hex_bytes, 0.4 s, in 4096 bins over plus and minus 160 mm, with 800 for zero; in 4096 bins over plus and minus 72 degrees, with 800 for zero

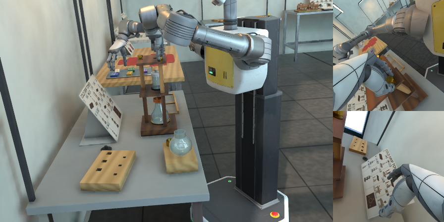R -300 411 1869, 0 100 0, -64 0 -77, 89, tips 10 -1 133, 26 104 135, 7 104 135, -11 44 71. L -59 324 1613, -1 100 0, -14 0 -99, 17, tips 15 -32 134, 26 -66 136, 7 -65 135, -11 -47 60. Base. Camera 727, -3 35 94, 100 7 0

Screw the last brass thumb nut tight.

7FB7F780180080080024A8008008008008008008008008008008008008087FB7FF7FD7F8CB4F90800800800800800800800800800800800800800800800
